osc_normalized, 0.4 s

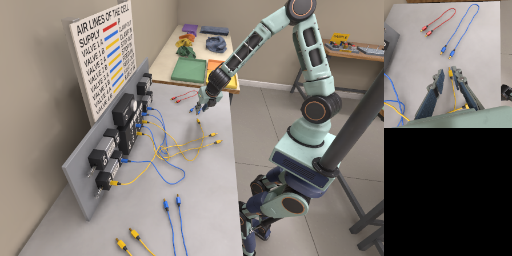R 513 94 101, 44 -28 -85, -53 -85 0, 25. Base. Camera 2 850 692, 46 -63 -62, -76 -64 8

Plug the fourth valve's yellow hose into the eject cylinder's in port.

[0.000, -0.004, -0.209, 0.001, -0.003, -0.058, 0.63, 0.000, 0.000, 0.000]
